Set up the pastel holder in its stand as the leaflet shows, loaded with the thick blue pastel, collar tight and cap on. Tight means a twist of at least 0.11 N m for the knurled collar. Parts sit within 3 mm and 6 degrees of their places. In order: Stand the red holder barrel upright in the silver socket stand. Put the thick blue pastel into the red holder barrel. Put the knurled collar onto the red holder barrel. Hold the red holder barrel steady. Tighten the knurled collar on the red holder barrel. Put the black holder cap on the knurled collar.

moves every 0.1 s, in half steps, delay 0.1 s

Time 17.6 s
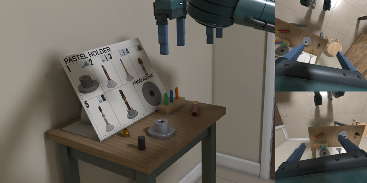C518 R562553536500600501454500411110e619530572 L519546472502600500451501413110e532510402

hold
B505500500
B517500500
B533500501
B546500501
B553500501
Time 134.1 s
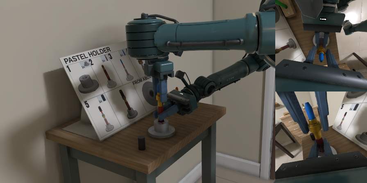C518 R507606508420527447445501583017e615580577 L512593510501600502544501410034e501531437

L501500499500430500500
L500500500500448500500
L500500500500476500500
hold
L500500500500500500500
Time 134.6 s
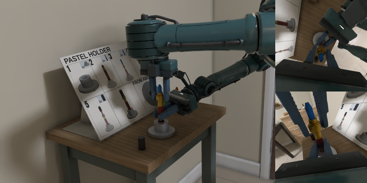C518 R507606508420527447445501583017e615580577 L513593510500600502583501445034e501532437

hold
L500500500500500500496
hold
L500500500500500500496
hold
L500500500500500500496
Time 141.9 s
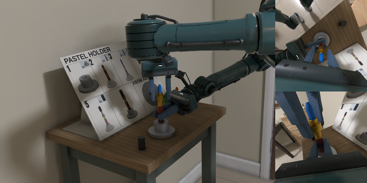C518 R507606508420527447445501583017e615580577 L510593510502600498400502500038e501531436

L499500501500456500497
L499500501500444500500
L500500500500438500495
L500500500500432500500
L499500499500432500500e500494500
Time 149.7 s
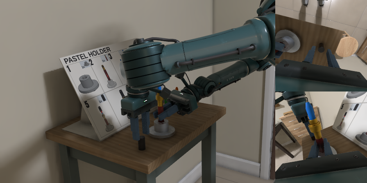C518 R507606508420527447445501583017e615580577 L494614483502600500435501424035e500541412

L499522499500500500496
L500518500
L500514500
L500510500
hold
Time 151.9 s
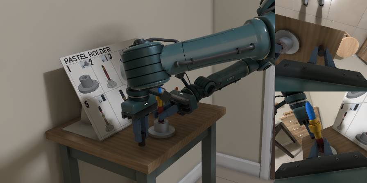C518 R507606508420527447445501583017e615580577 L494614483502600500435501424021e500541412

L500438503
L500430503
L500426503
L503424503
L507424504
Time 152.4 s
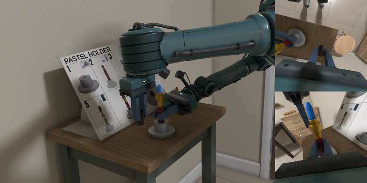C518 R507606508420527447445501583017e615580577 L494596484502600500435501424021e500533410

L508426509
L508430511
L510436516
L512442519
L517448523
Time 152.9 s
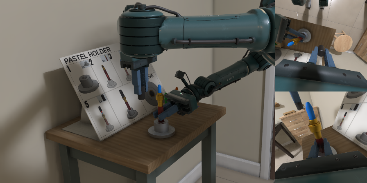C518 R507606508420527447445501583017e615580577 L497576487502600500435501424021e499523413

L518456527
L519464532
L522474534
L525484537e504482535
L526490539
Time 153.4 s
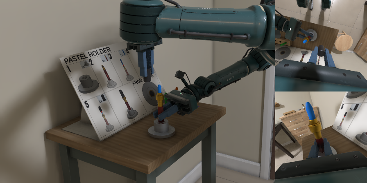C518 R507606508420527447445501583017e615580577 L502567495502600500435501424021e500519420

L525498537
L523504536
L521508533
L518510530
L514514526
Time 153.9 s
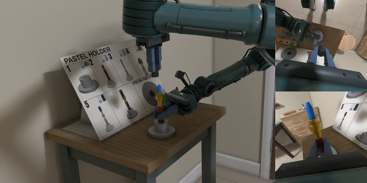C518 R507606508420527447445501583017e615580577 L508568504502600500435501424021e501518430

L512518521
L510518516
L507516513
L504514510
L504512507
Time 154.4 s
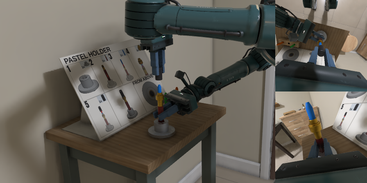C518 R507606508420527447445501583017e615580577 L510572509502600500435501424021e502520436

L503510503
hold
L500502500
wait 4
L500502500
L501506499
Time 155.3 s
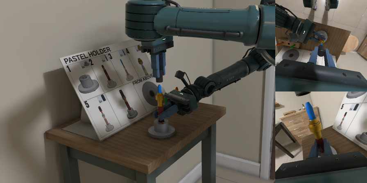C518 R507606508420527447445501583017e615580577 L511574510502600500435501424021e502521436

L501508499
L500510500
L500512500
L500512500
L500512500
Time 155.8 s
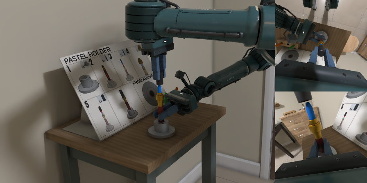C518 R507606508420527447445501583017e615580577 L511576510503600500435501424021e502522436

L500512500
L500514500
L500514500
L500512500
L500510500
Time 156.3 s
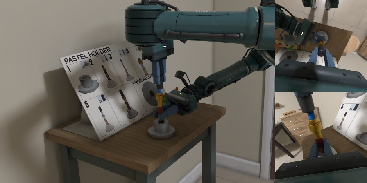C518 R507606508420527447445501583017e615580577 L511579510502600500435501424021e501524436

L500510500
hold
L500502500
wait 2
L499500501
L499502501
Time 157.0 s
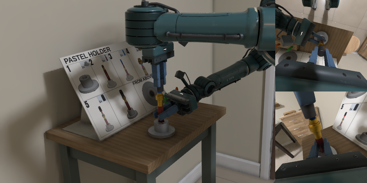C518 R507606508420527447445501583017e615580577 L511581510502600500435501424021e501525436

L499502501
hold
hold
L500502500
hold
hold
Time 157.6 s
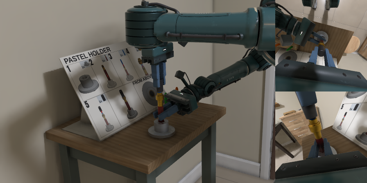C518 R507606508420527447445501583017e615580577 L511582510502600500435501424021e501525437

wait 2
L497502500
L497504500
hold
L501504499
L501504499
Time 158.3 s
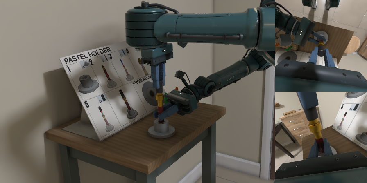C518 R507606508420527447445501583017e615580577 L510582510502600500435501424021e501525437

L500506500
L500508500
L500510500
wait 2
L500508500
L500506500500502500500
L500504500500510500500
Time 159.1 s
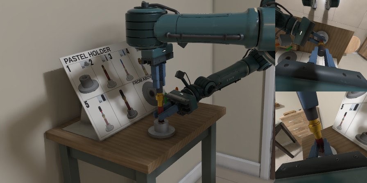C518 R507606508420527447445501583017e615580577 L510582510502600500435502424021e501525437

L501504499500518500500
L501504499500522500500
L501504499500524500500
L500504500500526500500
L500504500500526500500
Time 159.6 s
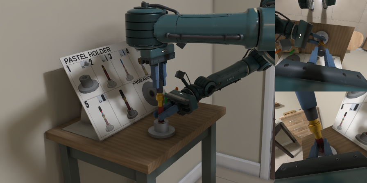C518 R507606508420527447445500583017e615580576 L510582510502600500423502436021e501526436

L500504500500526500500
L501506499500524500500
L501504499499524501500
L500504500499522501500
hold
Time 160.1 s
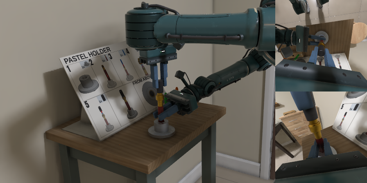C518 R507606508420527447445501583017e615580576 L510582510502600499412501453021e501526437

L499504499500504500500
hold
hold
L500504500500508500500
L500504500500516500500
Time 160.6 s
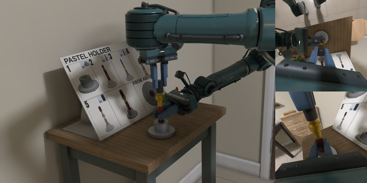C518 R507606508420527447445501583017e615580577 L510582510502600499409501458021e501526437

L500504500500518500500
L500502500500518500500
L500500500500520500500
L500500500500520500500
L500500500500518500500
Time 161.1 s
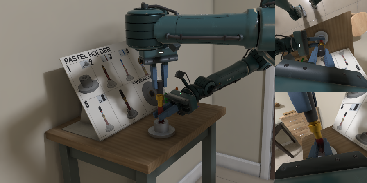C518 R507606508420527447445501583017e615580577 L510583510501600499403501476021e501526437

L499500501500518500500
L499500501500518500500
L500500500500518500500
L500500500500512500500
hold
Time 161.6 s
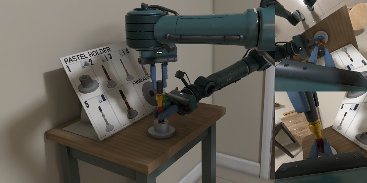C518 R507606508420527447445501583017e615580577 L510583511501600498400501490021e501526437

hold
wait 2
L500502500
L500504500
L500504500
L500504500
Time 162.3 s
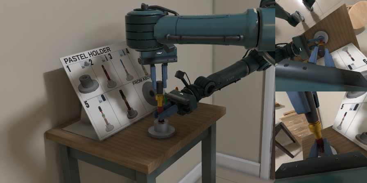C518 R507606508420527447445501583017e615580577 L510584511501600498400501492021e501526437

L501504501
L501506501
L501506499
L501506499
L501508499
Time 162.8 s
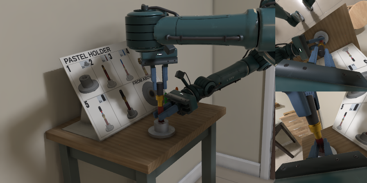C518 R507606508420527447445500583017e615580577 L510584511501600498400501492021e501527437

L500510500
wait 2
L500508500
L500506500
L500504500
L499502499
L499500499
L499498501
hold
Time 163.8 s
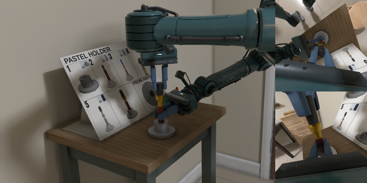C518 R507606508420527447445500583017e615580577 L510584511501600498400501492021e501527437

hold
hold
L500500500501500499517
hold
hold
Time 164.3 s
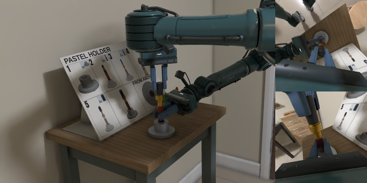C518 R507606508420527447445501583017e615580577 L510584511502600498400502492026e501527437

hold
hold
hold
L500496500
L500492500
L499484499
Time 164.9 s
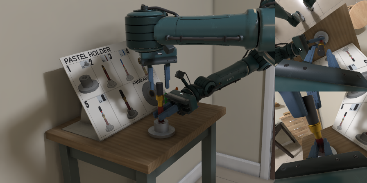C518 R507606508420527447445501583017e615580577 L510583511502600499400502492038e501527436

L499476499
L500466500
L501458501
L501452499
L502450496
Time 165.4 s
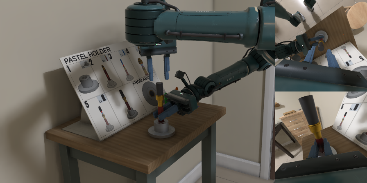C518 R507606508420527447445501583017e615580577 L510575511502600499400502492038e501523436

L502450490499500501505
L502450484
L503454477500500500500
L505460470e498474472
L508466462
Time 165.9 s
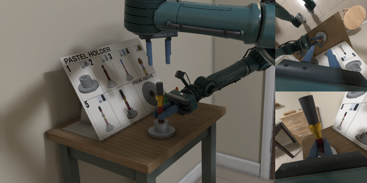C518 R507606508420527447445501583017e615580577 L511562507501600498400501492043e501517434

L507468455
L507474449500500500505
L508480445
L508486448499500499505
L508490451
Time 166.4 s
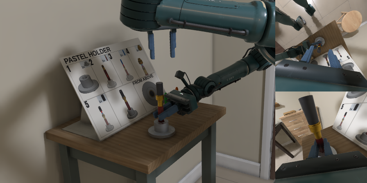C518 R507606508420527447445501583017e615579577 L513555494501600499400501492050e501513422

L506494461
L505498473
L503500486
L502500496500500500500
L500500500
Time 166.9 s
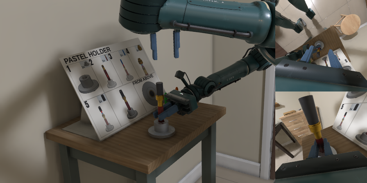C518 R507606508420527447445501583017e615579577 L514554486502600498400501492050e501513414

L500500500
hold
R500500500500500500519
hold
hold
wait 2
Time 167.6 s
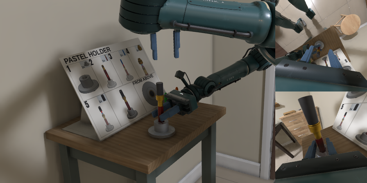C518 R507606508420527447445501583036e615579576 L514554486502600499400501492050e501513414

hold
R503498503
R508496506
R517494512
R527490516
R535488522
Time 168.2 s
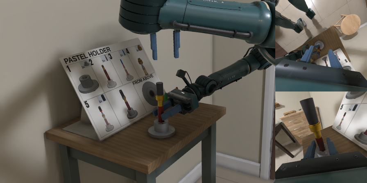C518 R509605509420527447445501583036e617579578 L514554486502600499400502492050e501513414

R543486525
R547482529
R547480532
R547478532
R545474529
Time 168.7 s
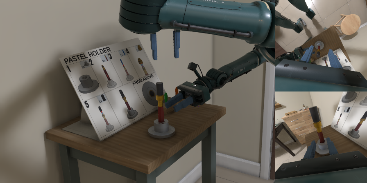C518 R520601517420527447445501584036e628572584 L514554486502600499400502492050e501513414

R540470528
R535468522
R529470519
R521472516
R514478512
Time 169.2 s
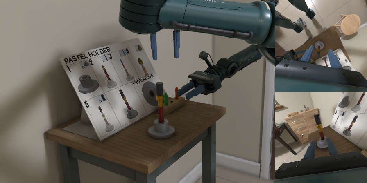C518 R530593523420527447445501584036e638561590 L514554486502600499400502492050e501513414

R510486507
R506494503
hold
R500500500
hold
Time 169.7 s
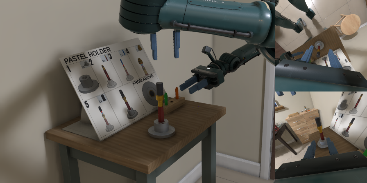C518 R533590525420527447445501583036e640556591 L514554486502600499400501492050e501513414

hold
hold
hold
hold
hold
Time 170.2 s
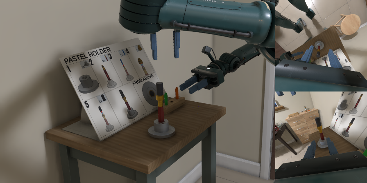C518 R533590525420527447445501583036e640556591 L514554486502600499400501492050e501513414

hold
hold
hold
hold
hold
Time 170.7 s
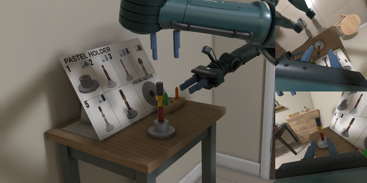C518 R533590525420527447445501583036e640556591 L514554486502600499400501492050e501513414

done
